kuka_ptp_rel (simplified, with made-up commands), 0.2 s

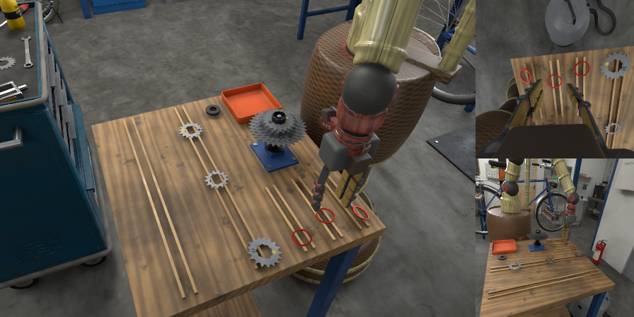R joints -23 14 36 95 0 34 -42, 513 206 71, 0 -1 -100, 91 -42 0, 54. Torso joints 255. Base. Camera 1000 391 668, -51 -48 -71, -71 71 3

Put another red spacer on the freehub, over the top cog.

PTP_REL {A1 0.03, A2 1.32, A3 0.47, A4 -0.73, A5 0.59, A6 -0.83, A7 -2.53}
